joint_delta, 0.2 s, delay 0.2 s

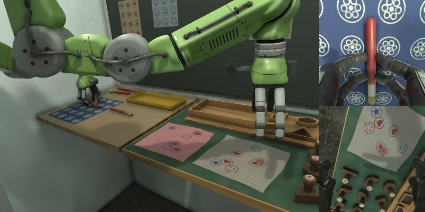R joints 70 0 67 44 123 144 49, 240 -640 147, 0 0 -100, 100 6 0, 126, tips 18 -74 147, 18 74 147, -18 74 147, -18 -74 147. L joints -5 31 12 51 141 116 127, 615 152 17, 0 0 -100, -95 32 0, 10, tips 18 11 146, 18 -14 146, -18 -13 146, -18 13 146. Torso joints 717. Base. Camera -317 -600 398, 87 35 -35, 34 -94 -10

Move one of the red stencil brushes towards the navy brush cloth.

Rm500500500r500500500 L499501501501499500501498t500501500i500499500m500499500r500501500
